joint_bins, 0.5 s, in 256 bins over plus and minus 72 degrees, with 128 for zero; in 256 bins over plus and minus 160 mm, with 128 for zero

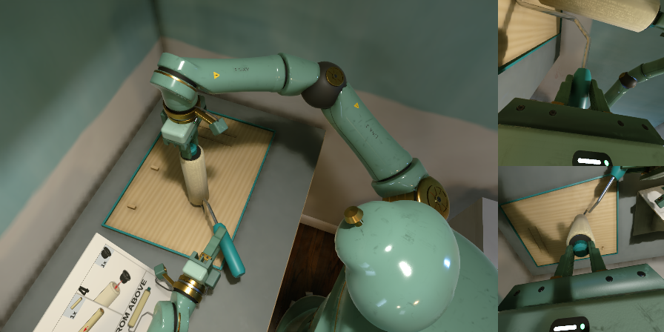R joints 132 16 -100 65 -109 125 172, 586 -107 287, 0 -1 -100, -22 98 -1, 27. L joints 100 46 -114 119 -124 -27 -60, 443 -11 150, 6 -100 0, 0 0 100, 31. Torso joints 215. Base. Camera 271 217 911, 24 -48 -84, -86 -51 5

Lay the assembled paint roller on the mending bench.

128 128 128 128 128 128 128 97 128 128 128 128 128 128 128 49 128 128 128 128
